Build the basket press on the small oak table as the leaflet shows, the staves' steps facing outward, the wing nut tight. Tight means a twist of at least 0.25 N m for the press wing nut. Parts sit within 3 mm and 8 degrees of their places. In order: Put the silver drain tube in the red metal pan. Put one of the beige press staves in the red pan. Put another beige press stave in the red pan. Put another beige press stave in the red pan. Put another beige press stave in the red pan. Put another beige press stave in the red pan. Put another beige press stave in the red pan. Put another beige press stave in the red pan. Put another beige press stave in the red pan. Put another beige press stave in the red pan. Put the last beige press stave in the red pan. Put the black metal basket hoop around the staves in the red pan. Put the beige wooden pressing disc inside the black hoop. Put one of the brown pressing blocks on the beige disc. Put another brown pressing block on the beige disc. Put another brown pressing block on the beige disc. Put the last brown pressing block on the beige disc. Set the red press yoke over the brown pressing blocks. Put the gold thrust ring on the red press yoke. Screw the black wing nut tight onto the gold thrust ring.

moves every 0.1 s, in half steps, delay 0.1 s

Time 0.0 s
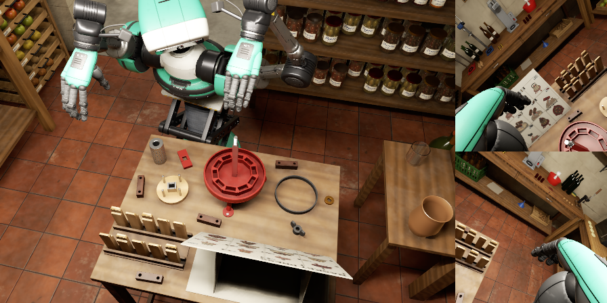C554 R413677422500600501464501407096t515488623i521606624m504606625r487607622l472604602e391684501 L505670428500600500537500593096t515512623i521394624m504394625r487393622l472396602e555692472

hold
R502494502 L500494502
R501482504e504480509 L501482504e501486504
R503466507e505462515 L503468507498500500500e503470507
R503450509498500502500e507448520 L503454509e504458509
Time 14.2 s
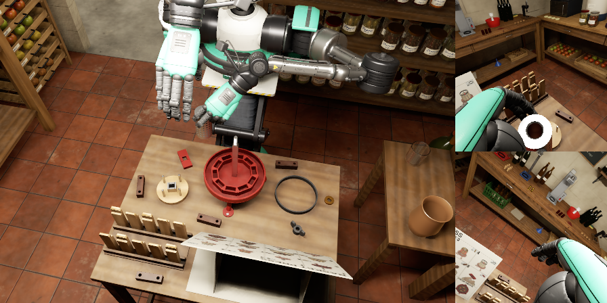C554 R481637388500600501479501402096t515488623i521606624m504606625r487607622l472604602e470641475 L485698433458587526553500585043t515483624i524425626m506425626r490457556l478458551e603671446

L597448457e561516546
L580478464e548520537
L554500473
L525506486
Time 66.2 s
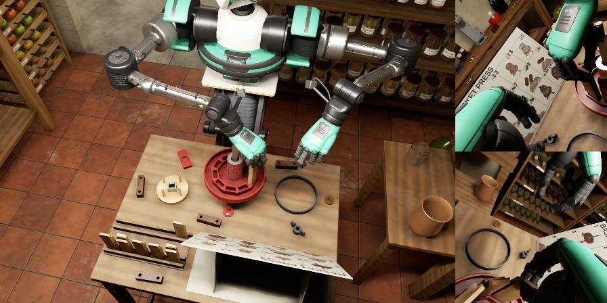C554 R520734415503600498587497450003t515538624i524556625m507556625r490543556l478542551e422687466 L556717407499600499570501572026t515473625i524433626m506433626r490460566l478461560e635687480

R500510502
R500510502
R500510500
R500512500
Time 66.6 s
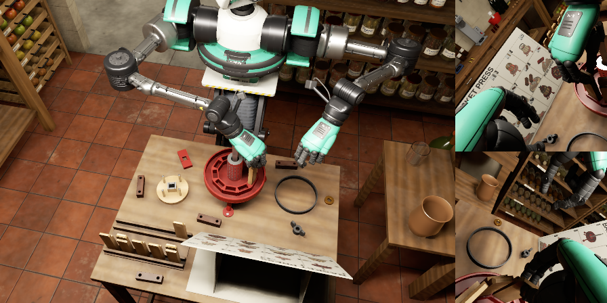C554 R520736415503600498587497450003t515538624i524556625m507556625r490543556l478542551e422688466 L556717407500600499570501572026t515473625i524433626m506433626r490460566l478461560e635687480

R500512500
R500510500
hold
R500498500
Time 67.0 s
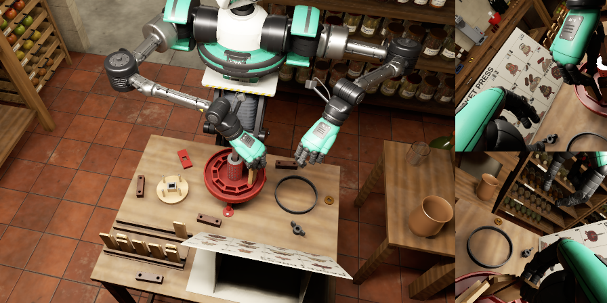C554 R520738415503600498587496451003t515538624i524556625m507556625r490543556l478542551e422689466 L556716407500600499570501572026t515473625i524433626m506433626r490460566l478461560e635687480

hold
hold
hold
hold
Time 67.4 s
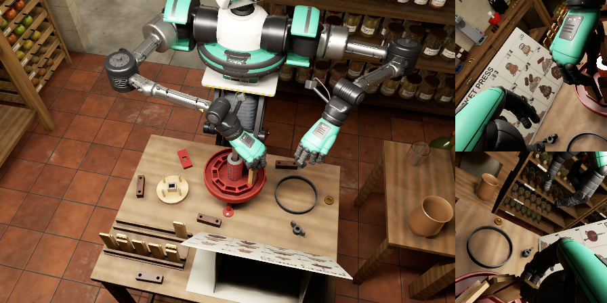C554 R520738415503600498587497450003t515538624i524556625m507556625r490543556l478542551e422689466 L556717406500600499570501572026t515473625i524433626m506433626r490460566l478461560e635687480

hold
Rt501509497i499495498m499496498
R498498500t500502500i500499500m500499500
Rt500499500i500501500m500501500
R500496500t500499500i500502500m500502500
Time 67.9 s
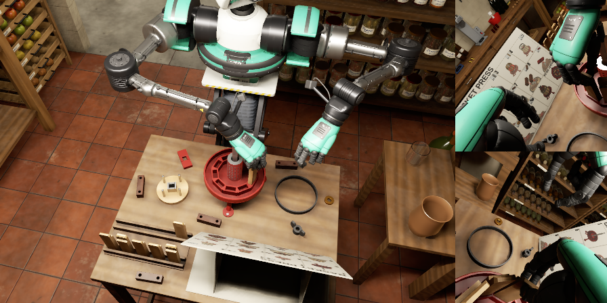C554 R520738415503600498587497450004t515537624i524556625m507556625r490543556l478542551e422689466 L556717407499600499570501572026t515473625i524433626m506433626r490460566l478461560e635687480

R500484502t500498500i500502500m500502500
R496470497500502500500t500498500i500503500m500502500
R480474474500516500500t500493500i500507500m500507500r500499502l500499501
R460490450500532500500t500492500i500508500m500509500r500496504l501497503
